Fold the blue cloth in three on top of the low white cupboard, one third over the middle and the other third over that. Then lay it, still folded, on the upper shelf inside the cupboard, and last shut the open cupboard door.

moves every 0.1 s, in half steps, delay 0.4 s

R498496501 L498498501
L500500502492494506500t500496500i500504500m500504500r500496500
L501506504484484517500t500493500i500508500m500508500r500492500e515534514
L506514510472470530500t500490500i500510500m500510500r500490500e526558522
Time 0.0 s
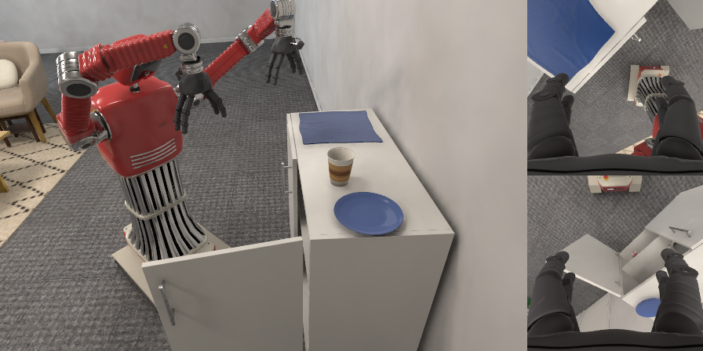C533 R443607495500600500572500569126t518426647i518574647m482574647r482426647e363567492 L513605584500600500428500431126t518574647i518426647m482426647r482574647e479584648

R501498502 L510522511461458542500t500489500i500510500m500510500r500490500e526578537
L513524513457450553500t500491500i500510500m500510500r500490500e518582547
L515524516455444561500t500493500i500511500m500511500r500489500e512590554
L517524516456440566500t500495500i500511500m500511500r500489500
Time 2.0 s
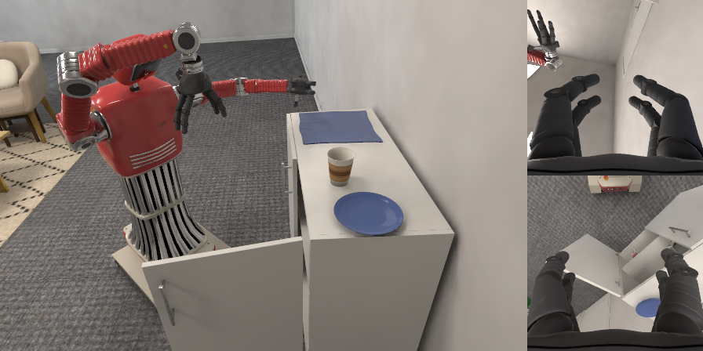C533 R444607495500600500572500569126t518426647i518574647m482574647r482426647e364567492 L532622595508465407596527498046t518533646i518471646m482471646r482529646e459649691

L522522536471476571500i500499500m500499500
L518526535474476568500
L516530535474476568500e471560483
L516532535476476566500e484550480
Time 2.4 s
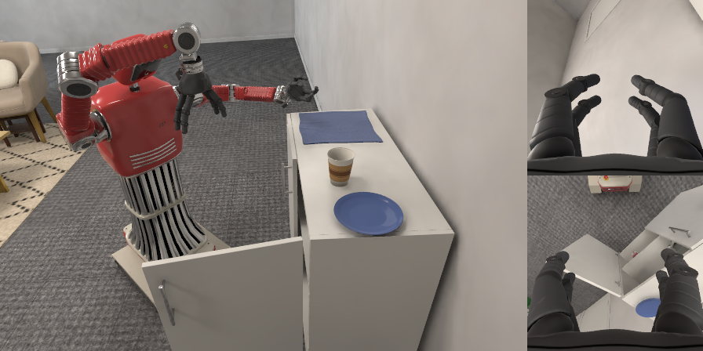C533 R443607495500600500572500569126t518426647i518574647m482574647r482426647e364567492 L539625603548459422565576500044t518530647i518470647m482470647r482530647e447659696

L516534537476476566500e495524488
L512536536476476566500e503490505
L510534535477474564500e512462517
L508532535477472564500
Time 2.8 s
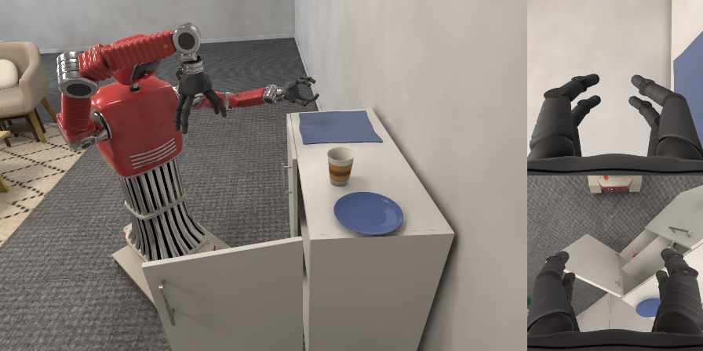C533 R443607495500600500572500569126t518426647i518574647m482574647r482426647e364567492 L544632611577477440520597489045t518530647i518470647m482470647r482530647e438671694

L506532536476470566500e532460505
L501530537474466568500e541458499
L500528537474464568500e546458496
L493528537475460572500e554456490
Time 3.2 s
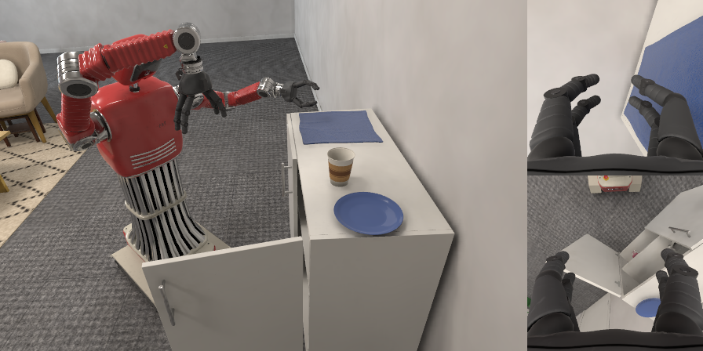C533 R443607495500600500572500569126t518426647i518574647m482574647r482426647e364567492 L547641618590509457477593470045t518530647i518469647m482470647r482530647e439670695

L487526536477458573500e557450487
L483524537478452575500e559444483
L479524536480448577500e557430483
L476520533484442578500
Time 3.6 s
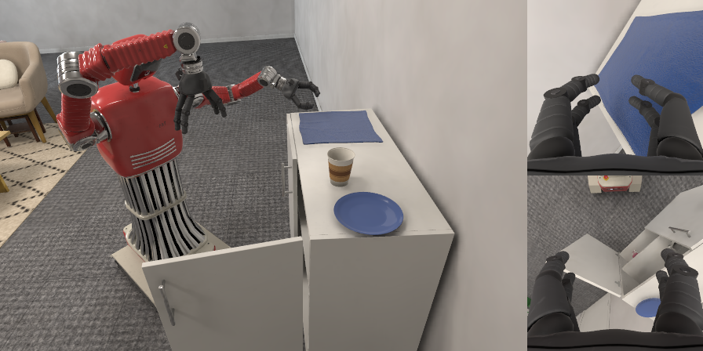C533 R443607495500600500572500569126t518426647i518574647m482574647r482426647e364567492 L547649627585546473447564444045t518530647i518469647m482469647r482530647e446662695

L471520534489438580500
L476518531496442571500
L481518528500448560500
L484516523504458546500
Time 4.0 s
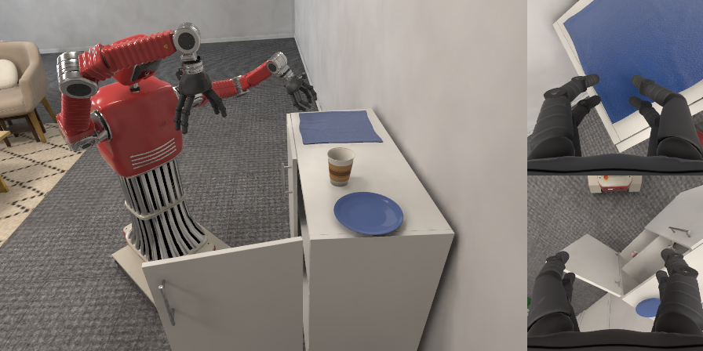C533 R443607495500600500572500569126t518426647i518574647m482574647r482426647e364567492 L543656635554583488449521417045t518530647i518469647m482469647r482530647e458650692

L490510518505470532500
L493504511504484517500
L497500505
hold
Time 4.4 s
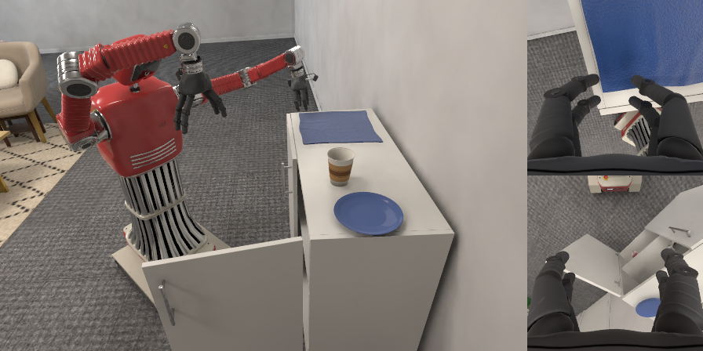C533 R443607495500600500572500569126t518426647i518574647m482574647r482426647e364567492 L536661641511599498483500402045t518530647i518469647m482469647r482530647e468638686

L500498502500500500500
hold
hold
hold
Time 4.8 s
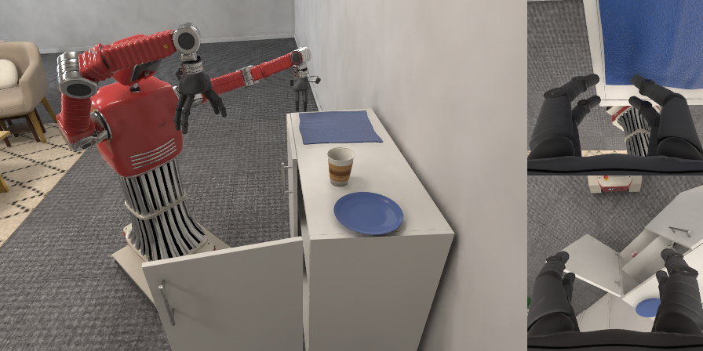C533 R443607495500600500572500569126t518426647i518574647m482574647r482426647e364567492 L535662643500600500493500400045t518530647i518469647m482469647r482530647e471635684

hold
L498496501
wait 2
L500500500
L498522501
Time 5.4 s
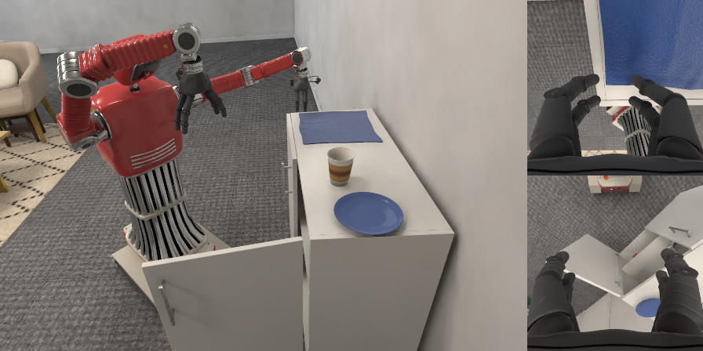C533 R443607495500600500572500569126t518426647i518574647m482574647r482426647e364567492 L535662643500600500493500400045t518530647i518469647m482469647r482530647e471635684

L496544501
L495544503
L498530501
L498512500
hold
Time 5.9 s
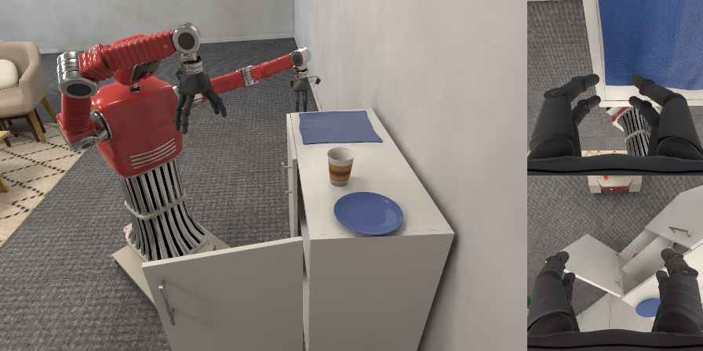C533 R443607495500600500572500569126t518426647i518574647m482574647r482426647e364567492 L535664643500600500493500400045t518530647i518469647m482469647r482530647e471635684

L499508504t500502501
Lt500503501
hold
hold
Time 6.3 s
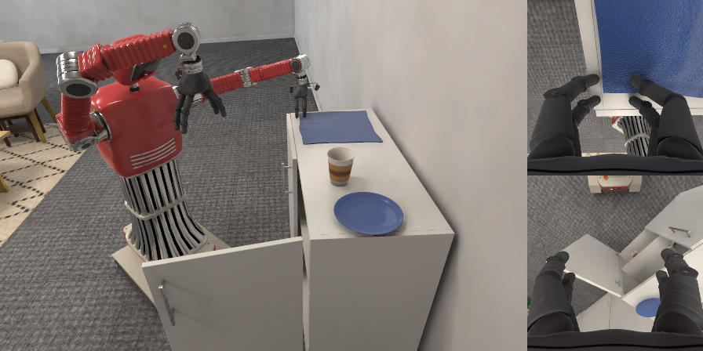C533 R443607495500600500572500569126t518426647i518574647m482574647r482426647e364567492 L534670643500600500493500400043t518529646i518469647m482469647r482530647e469637686

Lt500504501
Le497492505
hold
Lr500500499e499486506
Lt500504502
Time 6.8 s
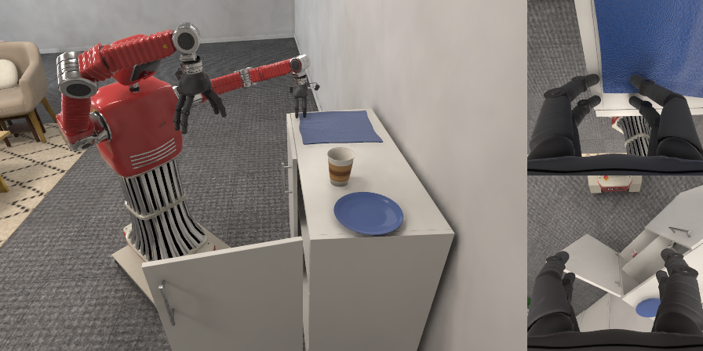C533 R443607495500600500572500569126t518426647i518574647m482574647r482426647e364567492 L534671643501600499493499400043t519529646i518470647m482470647r482531647e469637686

Re502500500 Le497484503
Lt500505502
Re502500500 Lr500500501e498484501
hold
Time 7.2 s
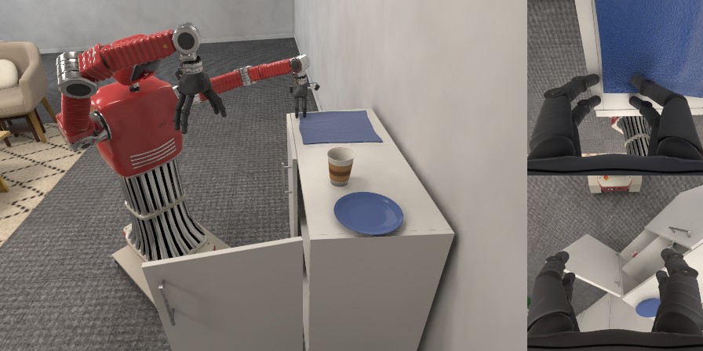C533 R443607495500600500572500569126t518426647i518574647m482574647r482426647e364567492 L534671643501600499493499400044t519529646i518470647m482470647r482531646e468635686

Le498484500
hold
Re498500500 Le498482501
R500500500
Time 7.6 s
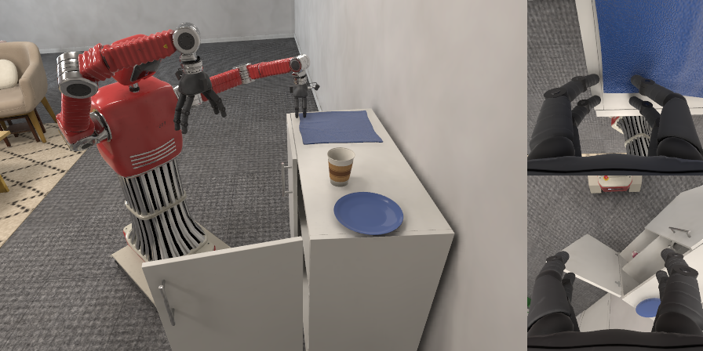C533 R443607495500600500572500569126t518426647i518574647m482574647r482426647e364567492 L534670643501600499493499400044t519530647i518470647m482470647r482531646e468632687

Lt499505501e498486500
hold
Le498484500
Lt500505501e498478500
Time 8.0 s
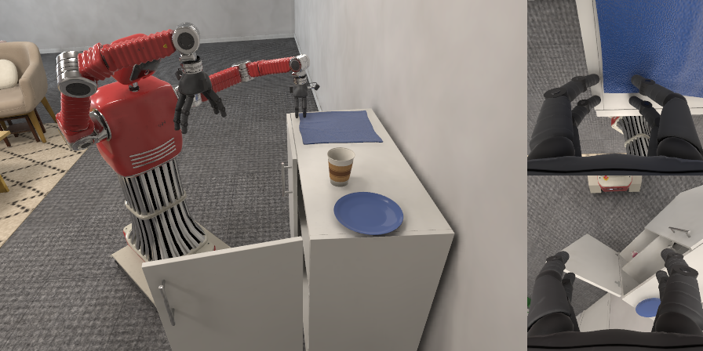C533 R443607495500600500572500569126t518426647i518574647m482574647r482426647e364566492 L534670643501600499493499400044t519530647i518470647m482470647r482531647e467629688

hold
Le500484498
Le499476498
hold
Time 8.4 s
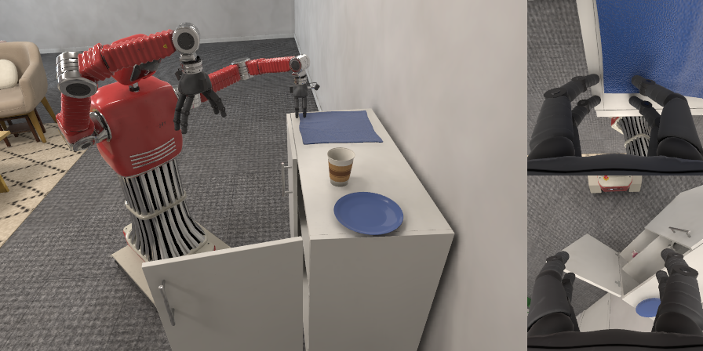C533 R443607495500600500572500569126t518426647i518574647m482574647r482426647e363567492 L535671643501600499493499400045t518531647i518470647m482470647r482531647e467626688

Le499480498
hold
Lt500504502e499474496
Le499470494
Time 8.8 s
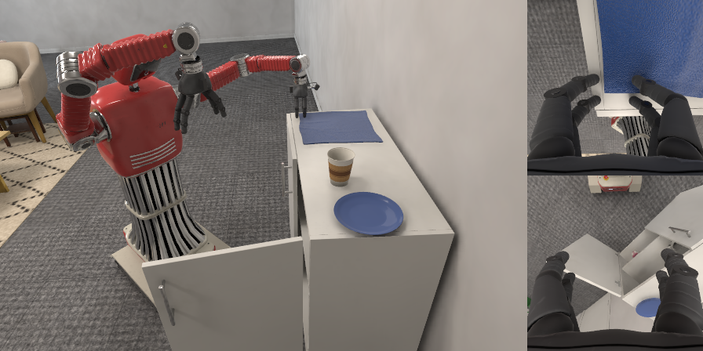C533 R443607495500600500572500569126t518426647i518574647m482574647r482426647e364567492 L534670643501600499493499400046t518531646i518470647m482470647r482531647e466622688

Le499472494
Le499476494
Le500472492
Le500468490
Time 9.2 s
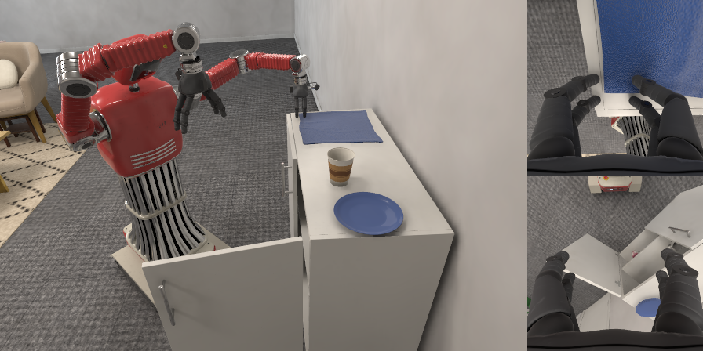C533 R443607495500600500572500569126t518426647i518574647m482574647r482426647e364567492 L534670643501600499493499400046t518531647i518470647m482470647r482531647e465617688

Le500470490
Lt501504501e501468488
Le499464485
L498508500t500497500i500503500m500503500r500497500e502468484
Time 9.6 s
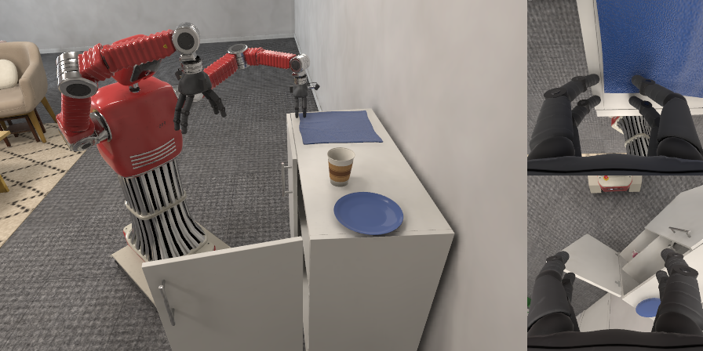C533 R443607495500600500572500569126t518426647i518574647m482574647r482426647e364567492 L535670643501600499493499400045t518531647i518470647m482470647r482531647e464611687

L499504498t500494500i500505500m500505500r500494500e503482488
L499502496i500505500m500505500
L499502498t500494500i500505500m500505500r500494500
L499504498t500494500i500505500m500505500r500494500
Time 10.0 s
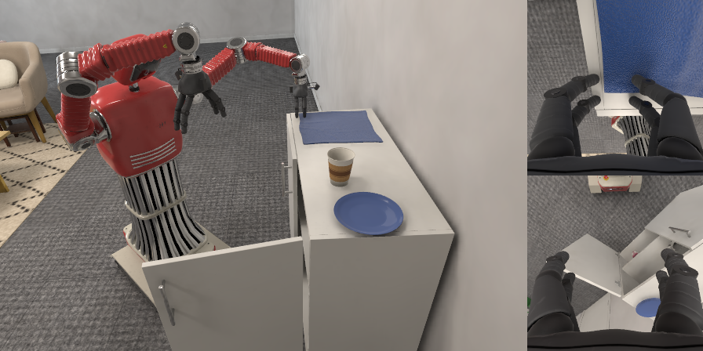C533 R443607495500600500572500569126t518426647i518574647m482574647r482426647e364567492 L534670643501600499493500400045t519531647i518470647m482470647r482530647e464603685

L499504498t500494500i500505500m500505500r500494500
L499502498t500494500i500505500m500505500r500494500
L499504498t500494500i500505500m500505500r500494500
L499504498t500495500i500505500m500505500r500494500
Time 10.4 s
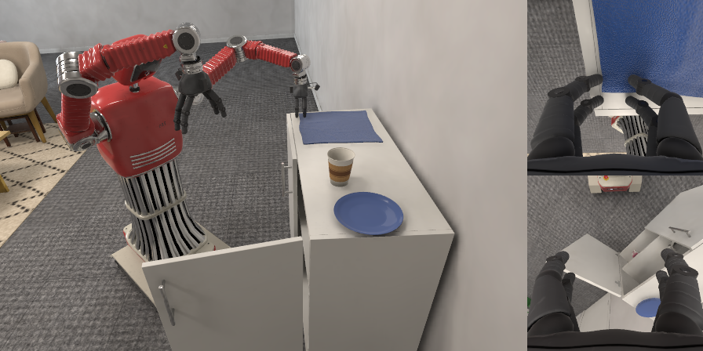C533 R443607495500600500572500569126t518426647i518574647m482574647r482426647e364567492 L534670642500600500493500400034t518525647i518475647m482475647r482524647e464600683

L499502498t500495500i500505500m500505500r500494500
L499502498t500495500i500505500m500505500r500494500
L499504498t500495500i500505500m500505500r500494500
L499504498t500495500i500505500m500505500r500494500
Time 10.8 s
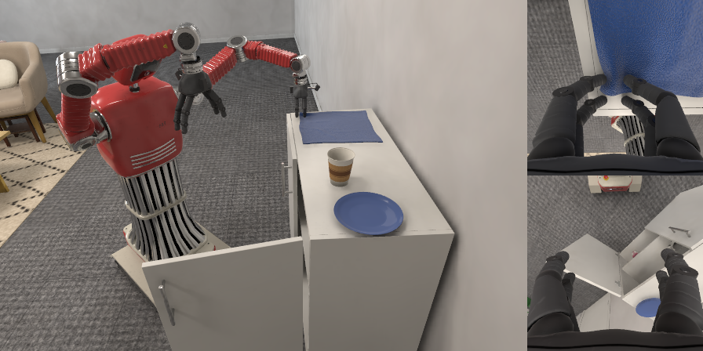C533 R443607495500600500572500569126t518426647i518574647m482574647r482426647e364567492 L534670641500600500493500400021t518518647i518481647m482481647r482517647e464600683

L499502498t500495500i500505500m500505500r500494500
L499502498i500506500m500505500r500494500
Lt500495500i500506500m500505500r500494500
L498492500502500500500t500495500i500507499m500505500r500494499
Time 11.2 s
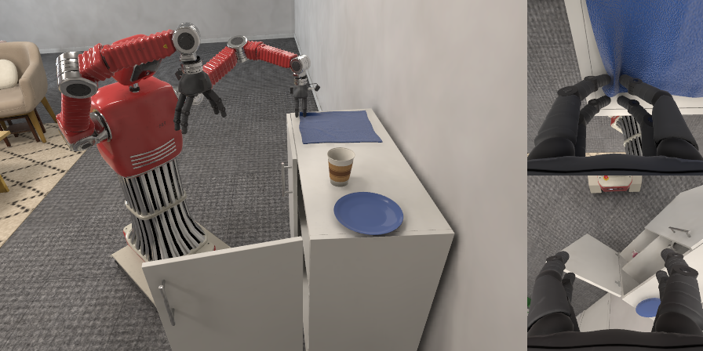C533 R443607495500600500572500569126t518426647i518574647m482574647r482426647e364567492 L534670640500600500493500400010t518512646i518486647m482487647r482510647e465601683

L498468491506500499500t500499500i500503499m500506500
L496448481513500499500t500500499m500507499
L495442470523500499500m500508499
L495452462533500498500t500486494i500519491m500518490r500482490
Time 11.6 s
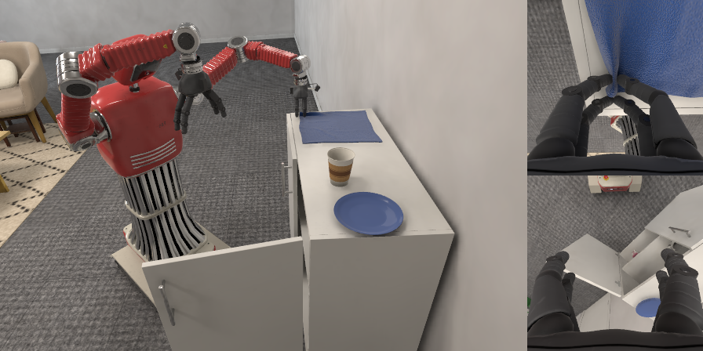C533 R443607495500600500572500569126t518426647i518574647m482574647r482426647e364567492 L534670639500600500493500400004t519509647i518489648m482491647r482505648e465601682

L495466454535500498500t500473486i500536478m500535476r500465476
L494476447533500498500t500464476i500548461m500546459r500452458e529444421
L493486443534500496500t500465475i500549459m500546459r500453457
L492496438534500496500i500549460
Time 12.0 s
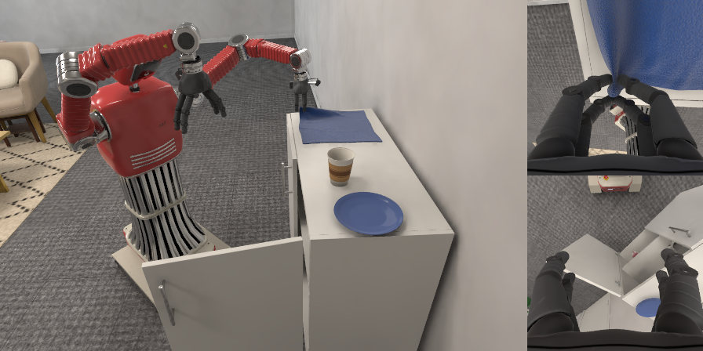C533 R443607495500600500572500569126t518426647i518574647m482574647r482426647e363567492 L534660635501599513493513401005t519510647i518489648m482493649r482505648e467598679

L492510438535500498500m500545460r500453458
L493522443535500498500e532484390
L495528454530500497500e529500404
L496530464525500498500e522504415
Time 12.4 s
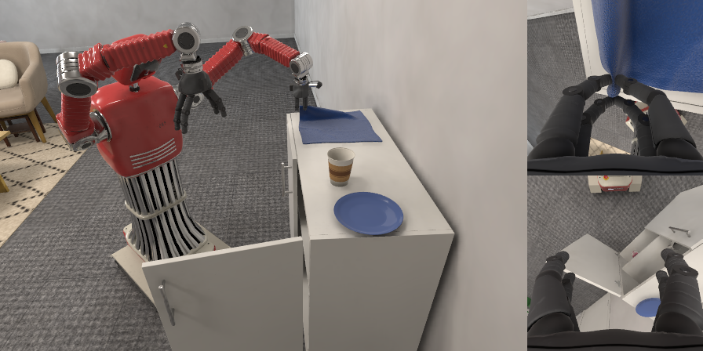C533 R443607495500600500572500569126t518426647i518574647m482574647r482426647e363566492 L533656624503592539494539408000t519506646i518490647m482495647r482504647e474587662

L495532470525500498500e520508416
L495532476523500497500
L498520489513500499500t500467477
hold
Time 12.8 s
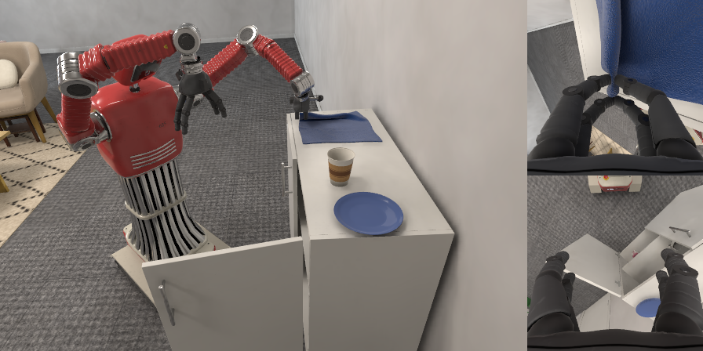C533 R444607495500600500572500569126t518426647i518574647m482574647r482426647e364567492 L532661613504579561494561421000t519506646i518489647m482495647r482504647e481582639

hold
hold
hold
L499496498t500469478i500548461m500544462r500455460
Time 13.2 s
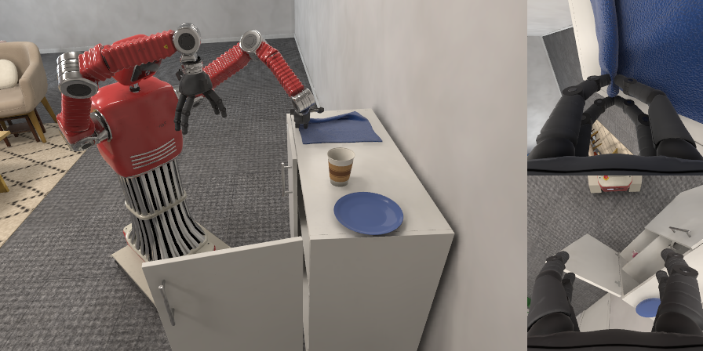C533 R444608495500600500572500569126t518426647i518574647m482574647r482426647e363567492 L531667609504570571495571430000t519505646i518489648m482495647r482504647e485585624

L497492493t500484489i500533478m500528479r500471478
L497488487t500513500i500498496m500492497r500508497e501502494
L498484483t500532501i500473499m500468500r500534500e504508499
L500470475t500535501i500467499m500466501r500536501e503506497
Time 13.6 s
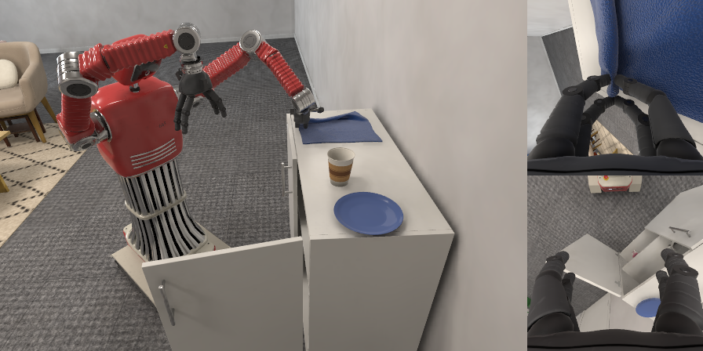C533 R443607495500600500572500569126t518426647i518574647m482574647r482426647e363567492 L531667609505571571495571430000t519506646i518489648m482495647r482504647e485585624

L504456472499500498500t500527501i500470501m500472502e498496491
L527454488490498491500t500509500i500487500
L552460514481494485500t500500501i500497500
L572468535474492481500t500498500
